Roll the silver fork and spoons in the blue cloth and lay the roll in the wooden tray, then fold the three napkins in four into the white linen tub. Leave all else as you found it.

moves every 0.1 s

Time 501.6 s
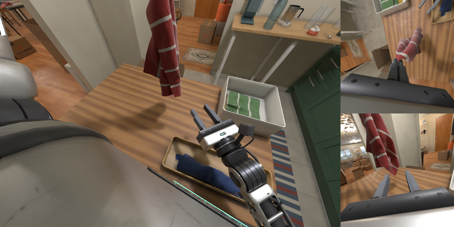C554 R525582311461500592592500539042e575602197 L495511344517594530431533436002e425496319 E529554

hold
hold
hold
hold
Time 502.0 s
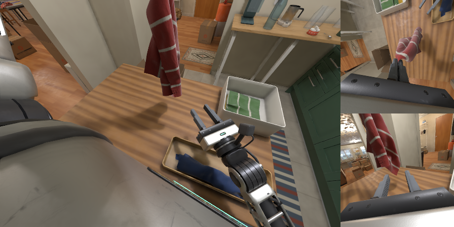C554 R525582311461500592592500539042e575602197 L495511344517594530431533436002e425496319 E529554

hold
hold
hold
hold
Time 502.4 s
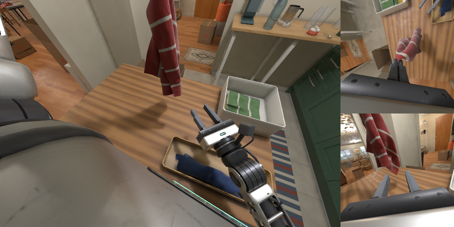C554 R525582311461500592592500539042e575602197 L495511344517594530431533436002e425496319 E529554

hold
hold
hold
hold
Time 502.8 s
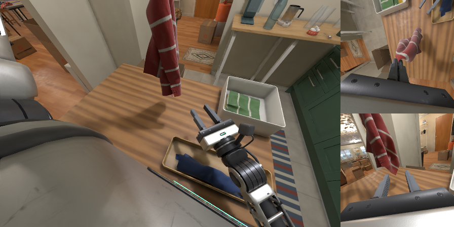C554 R525582311461500592592500539042e575602197 L495511344517594530431533436002e425496319 E529554

hold
hold
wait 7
Re505498501
Re510497503
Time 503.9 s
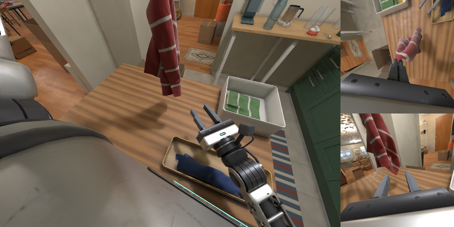C554 R525582311461500592592500539042e575602197 L495511344517594530431533436002e425496319 E529554

Re512496505
Re513496505
R500499500 L500500500500497500500
R499498500 L500500500500491500500
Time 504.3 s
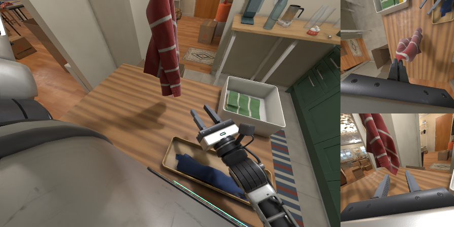C554 R525582311461500592592500539042e580600199 L495511344516594531433533433002e425496319 E529554

R498496501500501500500 L500500500500486500500e503491496
R497495501500502500500 L500500500500484500500e503487493
R497495501 L500499500500484500500
R497495502500501500500e497502504 L500499500500484500500e505489494
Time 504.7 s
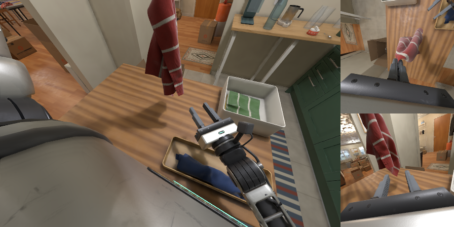C554 R524580311463500593593500537042e577601200 L495511344508594533451533420002e426492318 E529554

R498496502500502500500e497502504 L500500500500484500500e504486492
R498496501e495502502 L500500500500484500500
R497495500500501500500 L500500499500484500500e506490495
R497495501500501500500 L500500500500484500500
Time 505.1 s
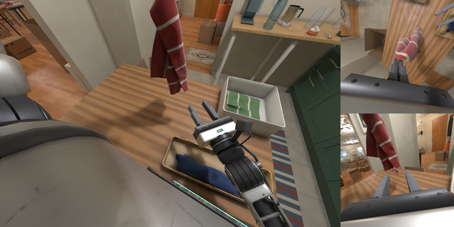C554 R523578312465500594594500535042e575602201 L495511344500594534472533410002e429487315 E529554

R497495501500501500500 L500500500500485500500
R497496501500502500500 L500500500500485500500e508493496
R497496501 L500500500500484500500e508489492
R498495501500501500500 L500499500500484500500
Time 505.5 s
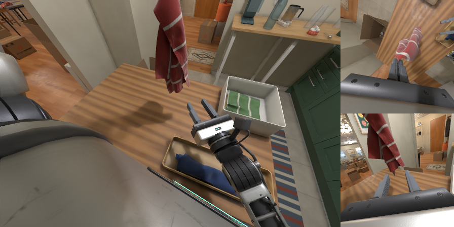C554 R521576312467500594594500533042e572603202 L495511344492594533493533406002e432483313 E529554

R498495501500501500500 L500499500500484500500e508491495
R497495502500502500500 L500501500500484500500
R497496501 L500500500500484500500
R497496501500501500500 L500500500500484500500
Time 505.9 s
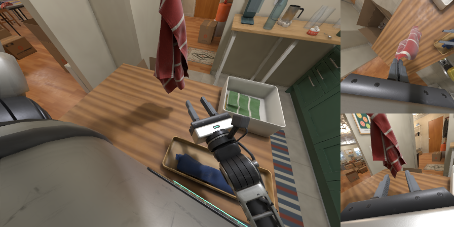C554 R520574313469500595595500531042e569604203 L495511344484594530516533407002e436480311 E529554

R498495501500501500500 L500500500500484500500
R497495501500501500500 L500500500500485500500
R497495501500502500500 L500500500500484500500
R497496501 L500501499500484500500e509495497
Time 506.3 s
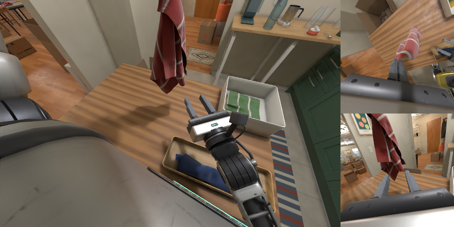C554 R519572313471500596596500529042e566605205 L495511344477594526538533413002e440479311 E529554

R498496501500501500500 L500500500500484500500
R498495501500501500500e498501505 L500499500500484500500
R497495501500502500500e498501506 L500500500500484500500
R497496501e496501505 L500500500500485500500
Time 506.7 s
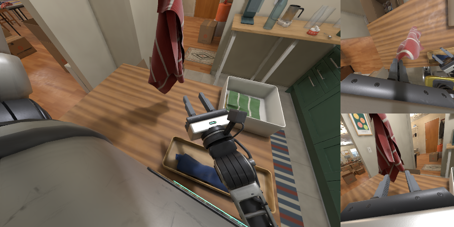C554 R518570314473500596596500527042e565606206 L495511344472594520557533425002e444478310 E529554

R497495501500501500500 L500500500500485500500
R498495501500501500500 L500500500500484500500
R498496501500502500500 L500500500500484500500e508495496
R498496502e496500505 L500500500500484500500
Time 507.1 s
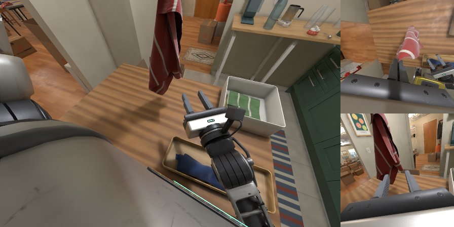C554 R517568314475500597597500525042e562606208 L495511344468594512573533441002e448477310 E529554

R497495501500501500500e500500508 L500500499501484500500e508494494
R497495501500501500500e501500508 L500501500500484500500e509494494
R498496501500501500500e500499506 L500500500500487500500
Re500500503 L500499500
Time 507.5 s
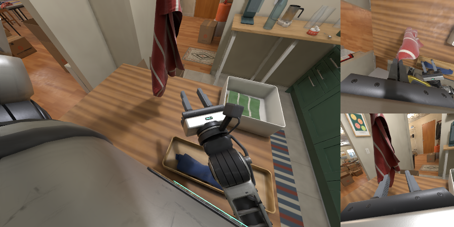C554 R516566315476500597597500524042e562606211 L495511344466594506584533457002e451475308 E529554

hold
L500500500500500500500
hold
hold
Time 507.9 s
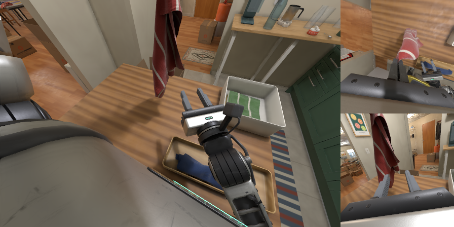C554 R516566315476500597597500524042e562606211 L495511344466594506584533457002e451475308 E529554

hold
hold
hold
hold
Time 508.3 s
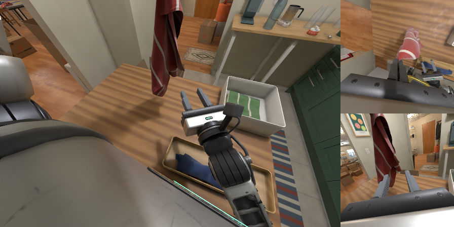C554 R516566315476500597597500524042e562606211 L495511344466594506584533457002e451475308 E529554

hold
hold
hold
hold
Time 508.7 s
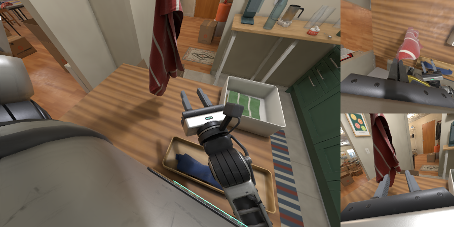C554 R516566315476500597597500524042e562606211 L495511344466594506584533457002e451475308 E529554

hold
hold
hold
hold
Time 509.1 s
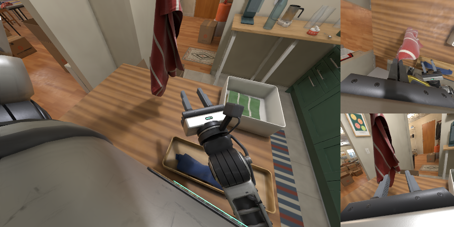C554 R516566315476500597597500524042e562606211 L495511344466594506584533457002e451475308 E529554

hold
hold
hold
hold
hold
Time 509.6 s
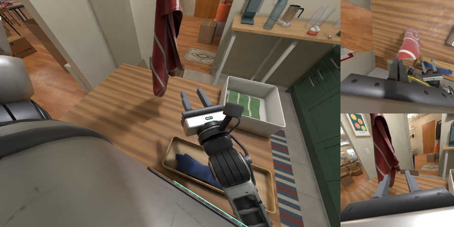C554 R516566315476500597597500524042e562606211 L495511344466594506584533457002e451475308 E529554

R501500510501495501500
R503499521503490501500
R505499525503487501500
R504499523503487502500
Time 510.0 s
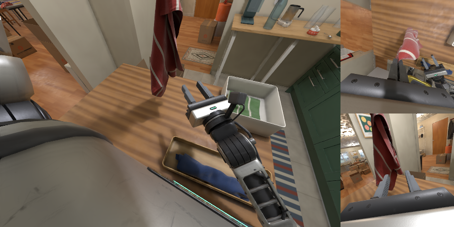C554 R517566323462496593593500538042e573602219 L495511344466594506584533457002e451475308 E529554

R502498521503487502500
R500498519503487502500
R499498518503487501500
R498498517503489501500
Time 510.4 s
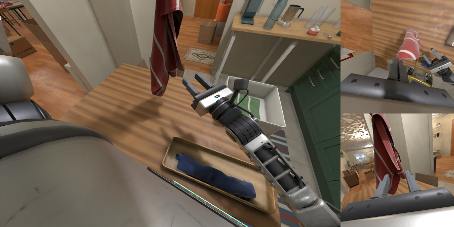C554 R517565331446491584584500554042e588593230 L495511344466594506584533457002e451475308 E529554

R497498516502493501500
R495499516
R491498517
R488498517
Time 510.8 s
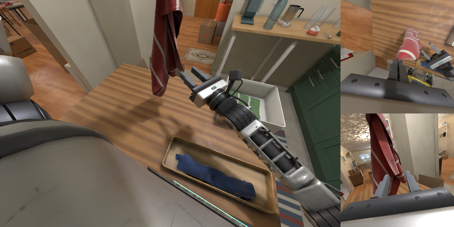C554 R514564339443489581582500558042e590588238 L495511344466594506584533457002e451475308 E529554

R485497516
R484497515
R489498509
hold
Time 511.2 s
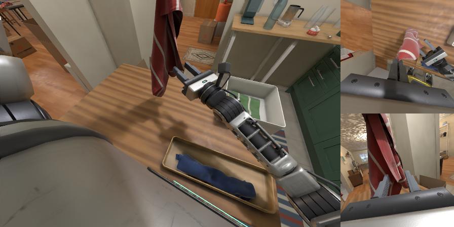C554 R509563344443489581582500558042e584587244 L495511344466594506584533457002e452475308 E529554

hold
hold
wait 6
R500500500500500500460
R500500500500500500460
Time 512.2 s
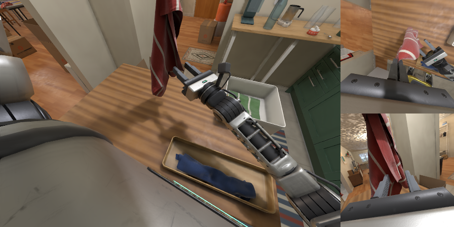C554 R509563344443489581582500558042e584587244 L495511344466594506584533457002e451475308 E529554

R500500500500500500460
R500500500500500500488
hold
hold
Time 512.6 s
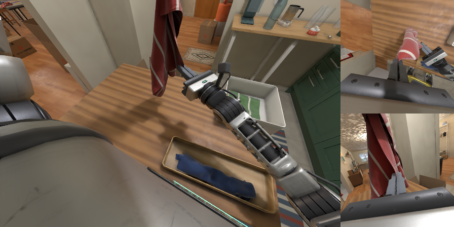C554 R509563344443489581582500558002e584587244 L495511344466594506584533457002e451475308 E529554

hold
hold
hold
hold
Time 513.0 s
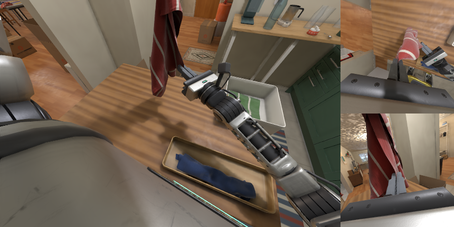C554 R509563344443489581582500558002e584587244 L495511344466594506584533457002e451475308 E529554

hold
hold
R505494498498499495500 L493501502502503496500
R510488496496498490500 L487502504504507491500
R511485495494497488500 L484504504504508489500e462502496
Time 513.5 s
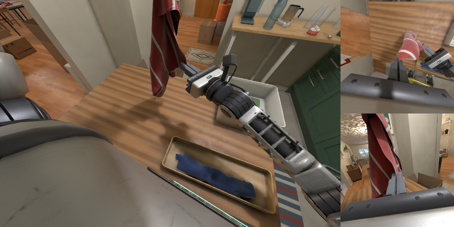C554 R512560343441498580580495559002e590582246 L491511345475596511584528453002e445475308 E529554

R510485496494497488500 L485505504504508490500
R511484496495497489500 L486506504504508490500
R510484497495497489500e526447511 L487507503504509490500e463516503
R508484497494497488500 L487507503505509490500e464522506
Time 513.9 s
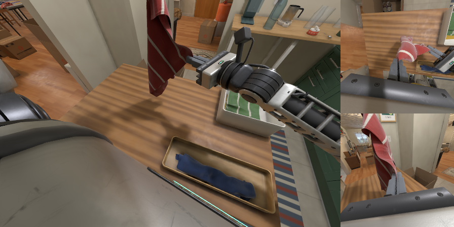C554 R516553341439515578576487563002e602562251 L486514346491598519580519443002e429479307 E529554

R508483497494497488500 L488508504505508490500
R507482497495497488500 L488511505504508490500e468526504
R507481498495497488500 L488513505504508490500e468531505
R507480499494497488500 L486516505504508490500
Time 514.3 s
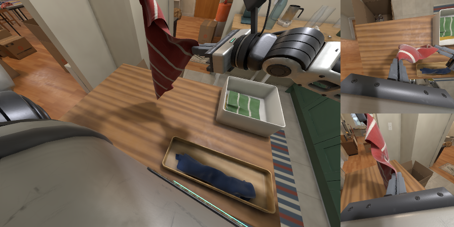C554 R519545340440532573571479568002e608538254 L480519348509596526575511435002e415491309 E529554

R507480499494497488500 L486518505504508490500
R507479499495498488500 L489520504504508490500
R505479499495497489500 L491521503504508490500e474539498
R504480500494497489500 L493521503504508490500
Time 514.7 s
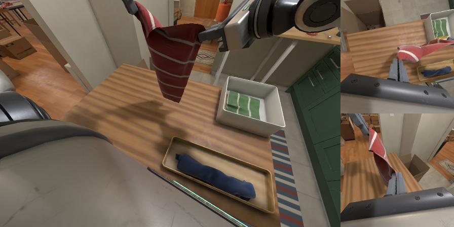C554 R522537340444547568564473572002e607519254 L476528350526592530568504427002e402506309 E529554

R503480500494497488500 L496520502504508490500
R502480500495497488500 L501519501504508490500
R501480501495497489500 L505519500505508490500
R500481502495498489500 L507519499505509490500
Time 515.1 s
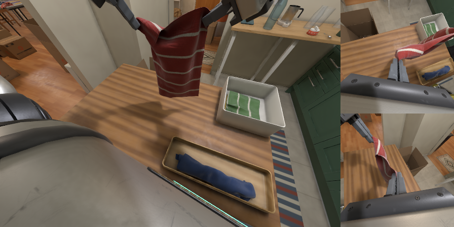C554 R523528340451562561556469577002e601510256 L476537351543584532559500419002e394520305 E529554

R499480503495498488500 L508519498504509490500
R498481502494497488500 L509518498504508490500
R498483502494497489500 L509517498504508490500
R499485502495498489500 L510516498504508490500
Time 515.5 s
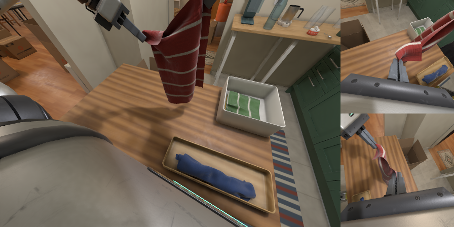C554 R523520341460575553547467582002e592502260 L480544350559575530548497412002e390530301 E529554

R499487502495498488500 L510515497504508489500
R498488501495497488500 L511513496504508489500
R498489501495497489500 L512512495505509490500
R498490501495498489500 L514511495505508490500
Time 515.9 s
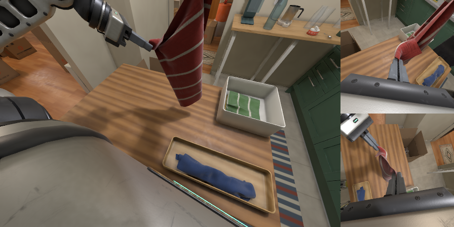C554 R522515341472584546538466586002e581495264 L485550348573562527536497407002e387536296 E529554

R498491501495498488500e469485504 L515510494504508490500
R498492501495497488500 L514509494504509490500
R498493501495497488500 L513508495504509490500
R499495500495498488500 L511507496504508490500
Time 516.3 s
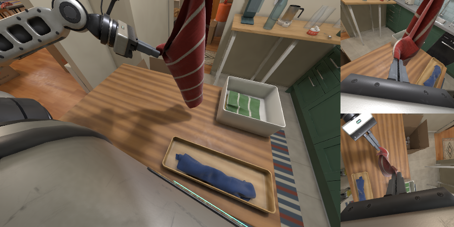C554 R521512342486591538528467590002e568490266 L492554346585549520524498403002e387539294 E529554

R500497500495498489500 L507506496504507490512e499502496
L502504498503505492500e498501495
L499503500502502495523e498502495
L497502499501500496500
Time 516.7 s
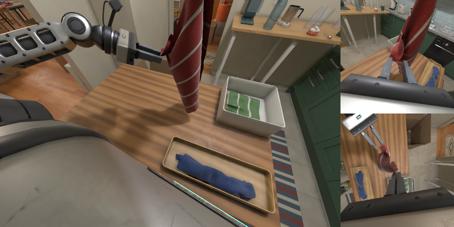C554 R521512342492594535525468592002e560489267 L492556345590539517518500402028e386540292 E529554

R501500500500500500500 L496502499501500497500
L496501500
L498500500500500499500e500506498
R500500500 Le501509499
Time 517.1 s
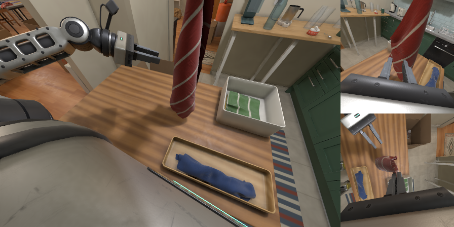C554 R521511342492594534525468592002e560489267 L491556345592537517518500402028e385543290 E529554

Le502510500
L500500500500500500514e503510501
L498501500500500499500e501509498
L495503499500500498500
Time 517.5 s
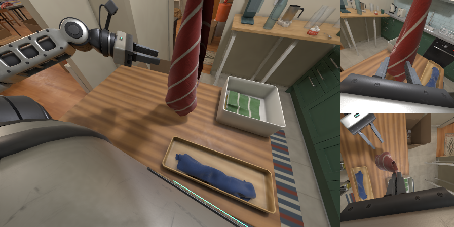C554 R521511342492594534525468592002e560489267 L491556345592536517518500402042e386547290 E529554

L492505498501500495500
L490508498502500491500
L487513498502500489500
L484518498502500489500
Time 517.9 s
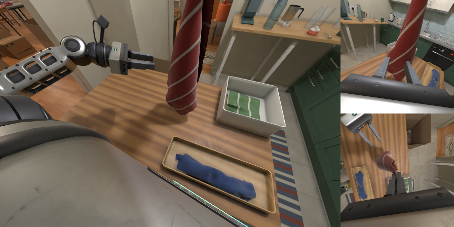C554 R521511342492594534525468592002e560489267 L486560344596523518518500402042e385556282 E529554

L481524496502500489500
L479528496502500488500
L479529495502500489500e527551466
L481527496502500491500e534551471
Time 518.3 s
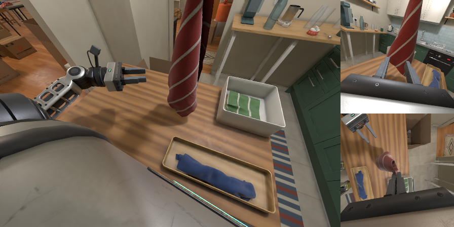C554 R521511342492594535525468592002e560489267 L477572342598506518518500402042e392575268 E529554

L484526496501500493500e529537478
L488519497501500495500
L494508498
hold
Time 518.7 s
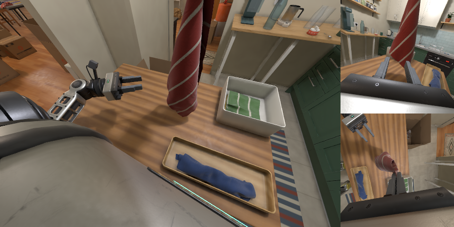C554 R521511342492594535525468592002e560489267 L473579341598499518518500402042e401586261 E529554

L500500500
hold
hold
hold
